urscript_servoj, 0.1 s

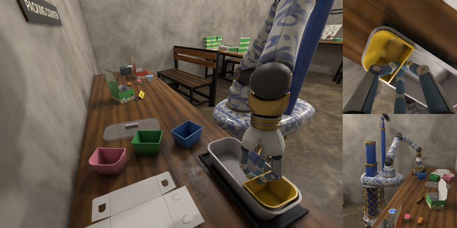R joints -74 28 -34 106 30 45 114, 370 370 63, 4 18 -98, -1 -98 -18, 0, tips 0 -9 147, 6 5 146, -5 4 146. Torso joints 441. Base. Camera 663 534 422, -31 -81 -50, -92 39 -6
servoj([-1.2964, 0.4920, -0.5958, 1.8491, 0.5298, 0.7856, 1.9959])
rq_move(255)
set_thumb([0.000, -0.009, 0.147])
set_index([0.006, 0.005, 0.146])
set_middle([-0.005, 0.004, 0.146])
set_torso([0.441])
set_base([0.000, 0.000, 0.0000])

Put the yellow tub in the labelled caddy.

servoj([-1.2978, 0.4685, -0.5875, 1.8880, 0.5506, 0.7395, 1.9828])
set_thumb([0.000, 0.003, 0.140])
set_index([-0.005, -0.002, 0.139])
set_middle([0.006, -0.004, 0.138])
set_base([0.000, 0.000, 0.0001])
